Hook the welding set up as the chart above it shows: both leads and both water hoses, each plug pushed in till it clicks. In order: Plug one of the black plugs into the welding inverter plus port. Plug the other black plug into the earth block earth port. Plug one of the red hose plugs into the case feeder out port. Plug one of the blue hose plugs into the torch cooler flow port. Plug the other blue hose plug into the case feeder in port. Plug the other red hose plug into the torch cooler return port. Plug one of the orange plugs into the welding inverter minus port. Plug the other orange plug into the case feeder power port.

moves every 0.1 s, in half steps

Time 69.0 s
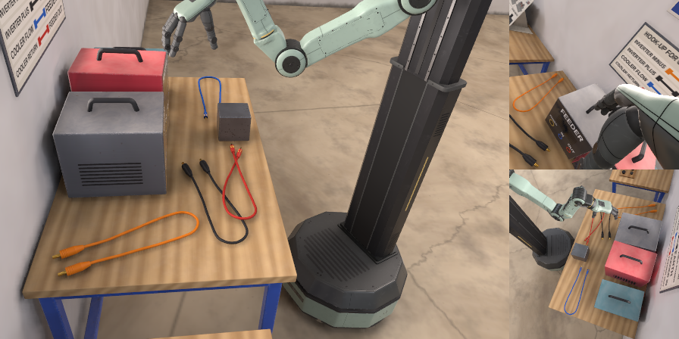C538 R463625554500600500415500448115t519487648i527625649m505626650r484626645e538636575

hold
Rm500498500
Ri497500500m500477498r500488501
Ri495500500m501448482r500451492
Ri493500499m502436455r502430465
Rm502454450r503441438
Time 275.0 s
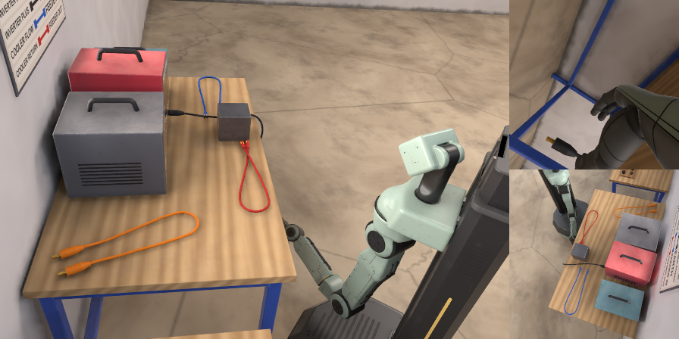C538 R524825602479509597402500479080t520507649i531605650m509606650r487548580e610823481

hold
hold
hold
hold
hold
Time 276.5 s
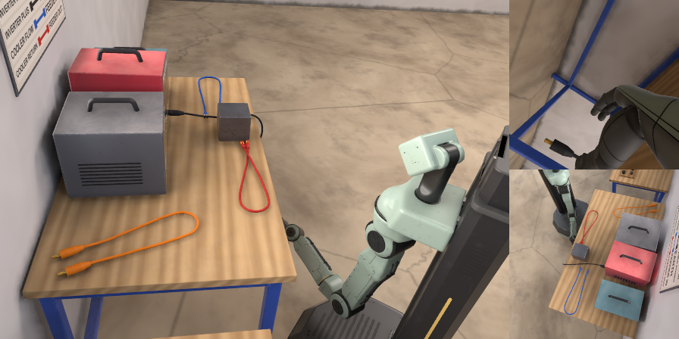C538 R524825602479509597402500479080t520507649i531605650m509606650r486548580e610823481

hold
hold
hold
hold
hold
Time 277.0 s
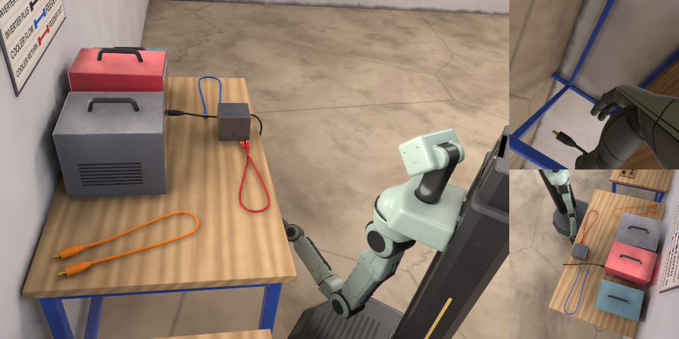C538 R524825602479509597402500479080t520507649i531605650m509606650r487548580e610823481

hold
hold
hold
hold
hold
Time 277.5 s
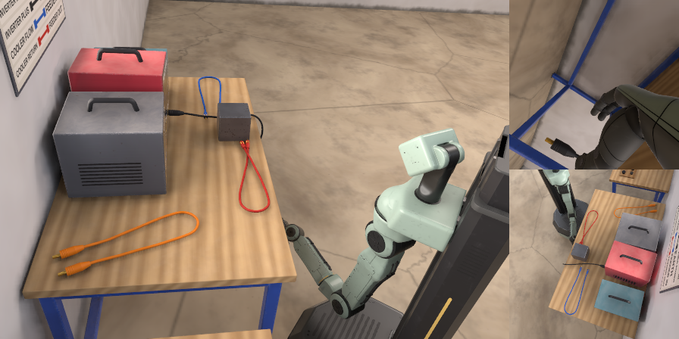C538 R524825602479509597402500479080t520507649i531605650m509606650r487548580e610823481

hold
hold
hold
hold
hold
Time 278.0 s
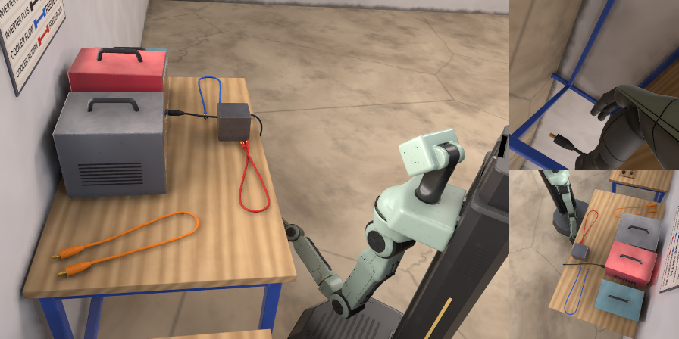C538 R524825602479509597402500479080t520507649i531605650m509606650r487548580e610823481

hold
hold
hold
hold
hold
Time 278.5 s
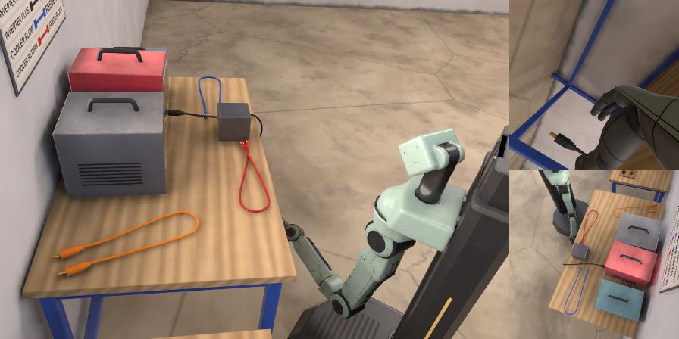C538 R524825602479509597402500479080t520507649i531605650m509606650r486548580e610823481

hold
hold
hold
hold
hold
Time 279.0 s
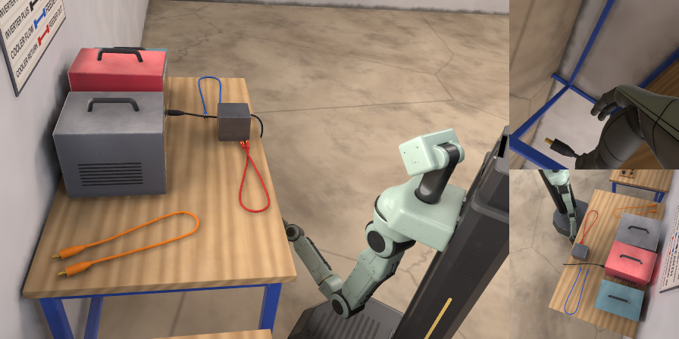C538 R524825602479509597402500479080t520507649i531605650m509606650r487548580e610823481

hold
hold
hold
hold
hold
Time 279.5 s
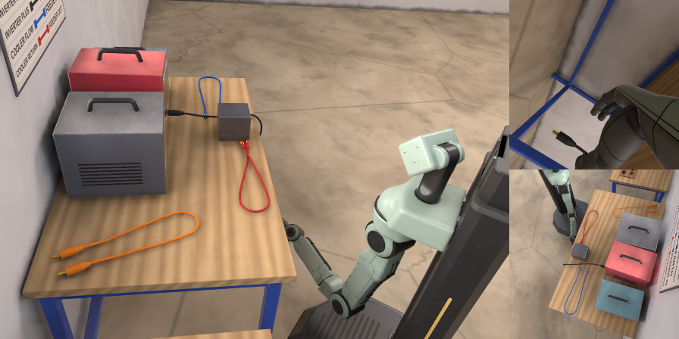C538 R524825602479509597402500479080t520507649i531605650m509606650r487548580e610823481

hold
hold
hold
hold
hold
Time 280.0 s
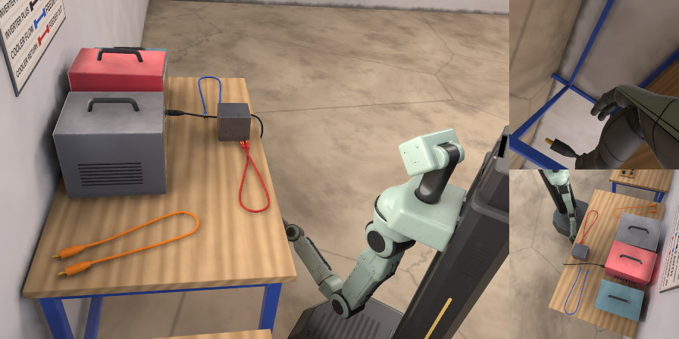C538 R524825602479509597402500479080t520507649i531605650m509606650r487548580e610823481

hold
hold
hold
hold
hold
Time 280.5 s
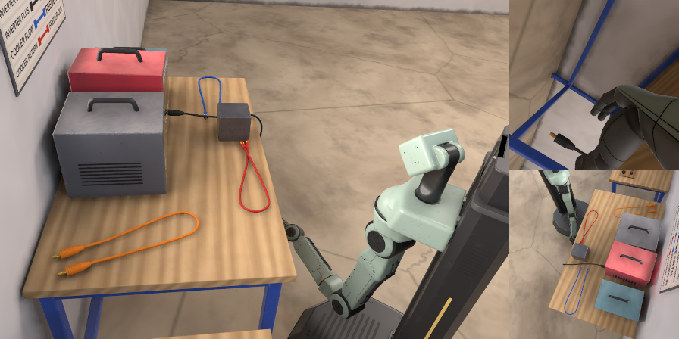C538 R524825602479509597402500479080t520507649i531605650m509606650r487548580e610823481

hold
hold
hold
hold
hold
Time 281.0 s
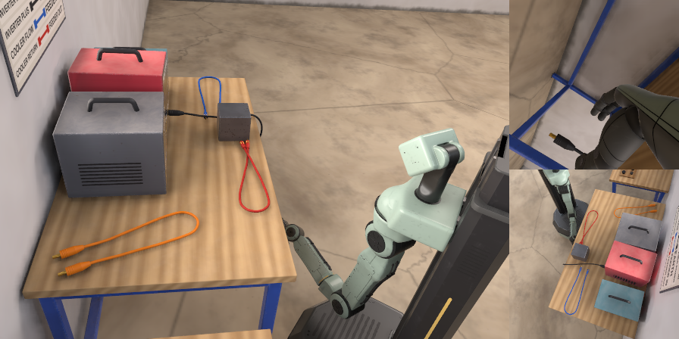C538 R524825602479509597402500479080t520507649i531605650m509606650r487548580e610823481

hold
hold
hold
hold
hold
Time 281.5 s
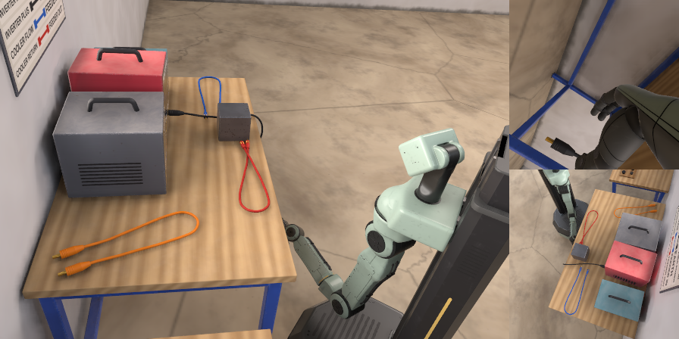C538 R524825602479509597402500479080t520507649i531605650m509606650r487548580e610823481

hold
hold
hold
hold
hold
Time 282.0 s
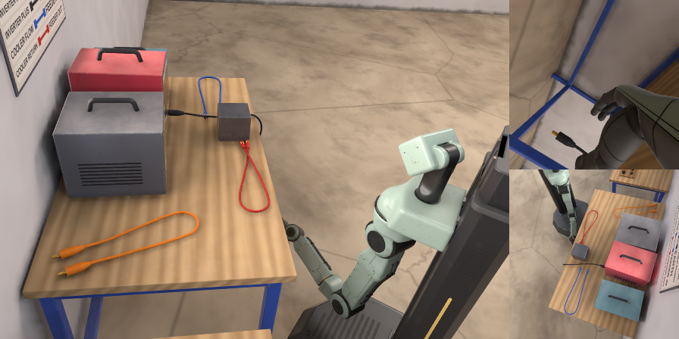C538 R524825602479509597402500479080t520507649i531605650m509606650r486548580e610823481

hold
hold
hold
hold
hold
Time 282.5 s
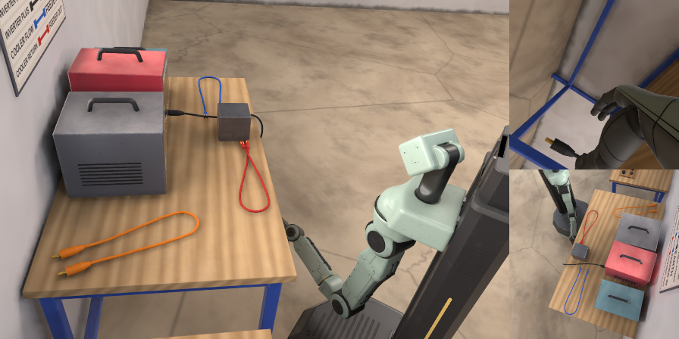C538 R524825602479509597402500479080t520507649i531605650m509606650r487548580e610823481

hold
hold
hold
hold
hold
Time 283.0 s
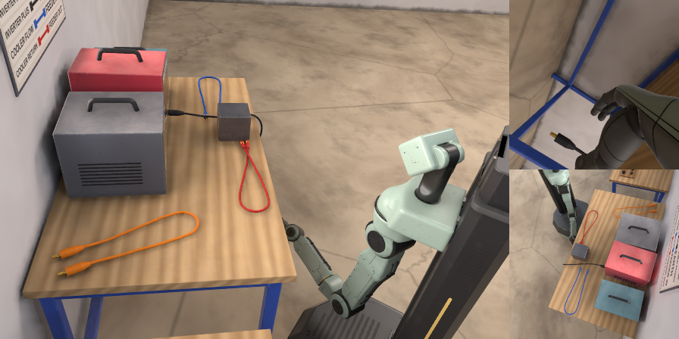C538 R524825602479509597402500479080t520507649i531605650m509606650r486548580e610823481

hold
hold
hold
hold
hold
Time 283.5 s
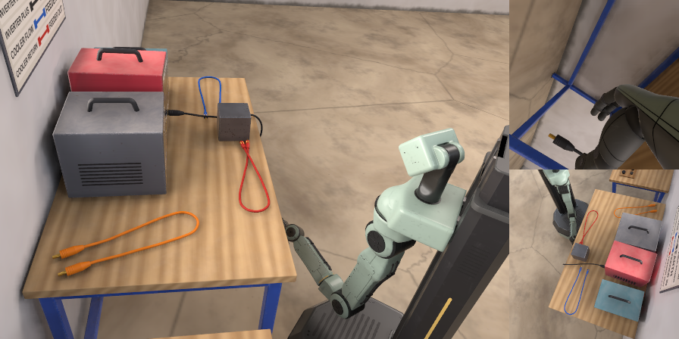C538 R524825602479509597402500479080t520507649i531605650m509606650r487548580e610823481

hold
hold
hold
hold
hold
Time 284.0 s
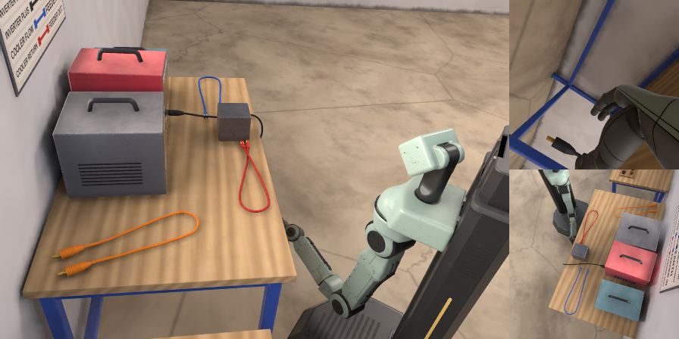C538 R524825602479509597402500479080t520507649i531605650m509606650r487548580e610823481

hold
hold
hold
hold
hold
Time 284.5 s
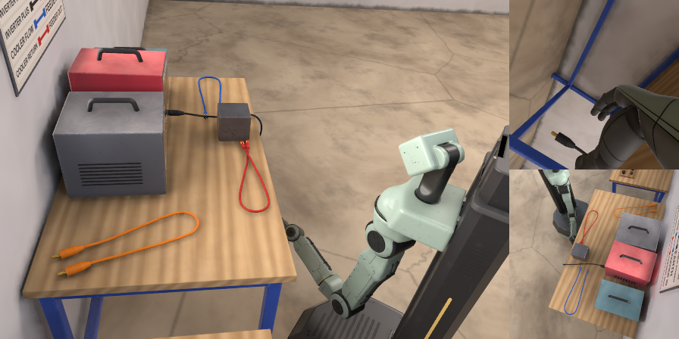C538 R524825602479509597402500479080t520507649i531605650m509606650r487548580e610823481

hold
hold
hold
hold
hold
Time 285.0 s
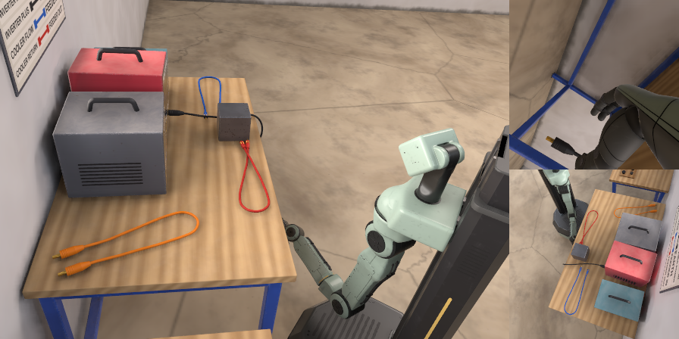C538 R524825602479509597402500479080t520507649i531605650m509606650r487548580e610823481

hold
hold
hold
hold
hold
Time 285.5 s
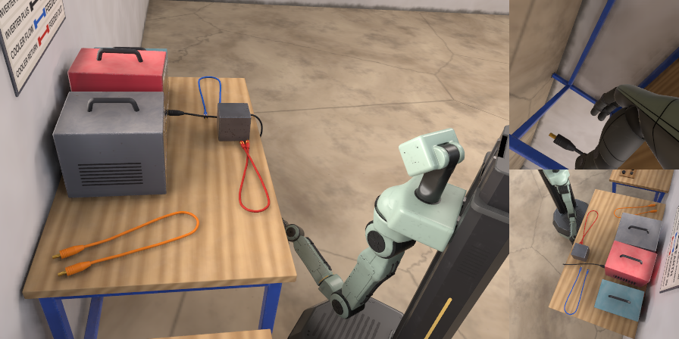C538 R524825602479509597402500479080t520507649i531605650m509606650r487548580e610823481

hold
hold
hold
hold
hold
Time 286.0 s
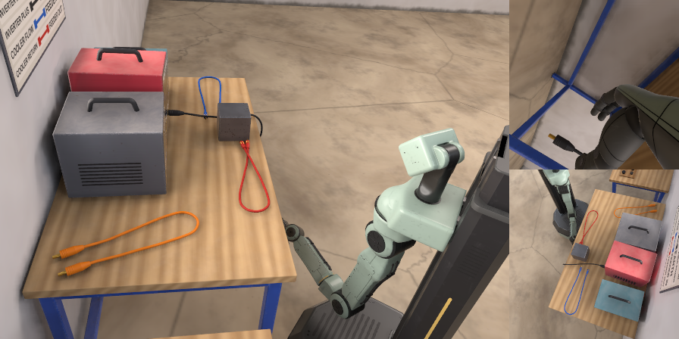C538 R524825602479509597402500479080t520507649i531605650m509606650r487548580e610823481

hold
hold
hold
hold
hold
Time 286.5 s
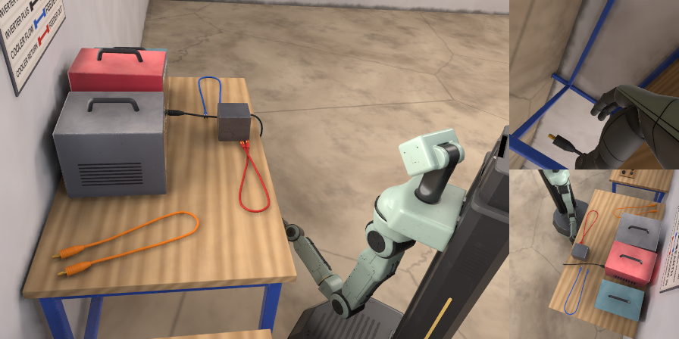C538 R524825602479509597402500479080t520507649i531605650m509606650r486548580e610823481

hold
hold
hold
hold
hold
